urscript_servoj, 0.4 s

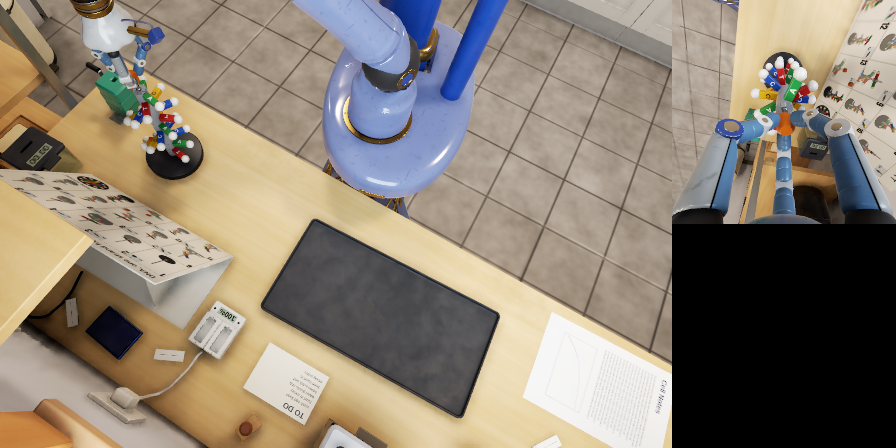R joints 39 33 -48 83 26 75 -62, 222 -470 296, 2 0 -100, 89 -46 2, 15, tips 0 -14 146, 15 8 146, -14 8 146. Torso joints 550. Base. Camera 677 28 961, -38 -5 -92, -28 96 6
servoj([0.6832, 0.5725, -0.8453, 1.4561, 0.4514, 1.3046, -1.0856])
rq_move(228)
set_thumb([0.000, -0.014, 0.146])
set_index([0.015, 0.008, 0.146])
set_middle([-0.014, 0.008, 0.146])
set_torso([0.550])
set_base([0.000, 0.000, 0.0000])

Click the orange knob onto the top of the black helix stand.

servoj([0.6845, 0.5701, -0.8371, 1.4877, 0.4623, 1.2740, -1.0969])
rq_move(254)
set_thumb([0.000, 0.004, 0.136])
set_index([-0.013, -0.005, 0.126])
set_middle([0.013, -0.004, 0.128])
